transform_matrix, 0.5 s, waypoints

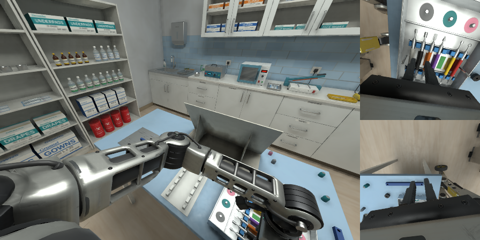R 300 -421 150, 0 0 -100, -100 -9 0, 22. L 324 -122 46, 0 0 -100, 98 -20 0, 24. Base. Camera 119 40 533, 74 38 -55, 46 -89 0
right matrix: 0.092 -0.996 0.001 0.300 -0.996 -0.092 -0.001 -0.421 0.002 -0.001 -1.000 0.150; gripper: 0.022
left matrix: 0.203 0.979 0.002 0.324 0.979 -0.203 0.001 -0.122 0.001 0.002 -1.000 0.046; gripper: 0.024
base: 0.000 0.000 0.000

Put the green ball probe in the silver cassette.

right matrix: 0.092 -0.996 0.001 0.300 -0.996 -0.092 -0.002 -0.421 0.002 -0.001 -1.000 0.150
left matrix: 0.183 0.983 0.001 0.378 0.983 -0.183 0.007 -0.053 0.007 -0.001 -1.000 0.079
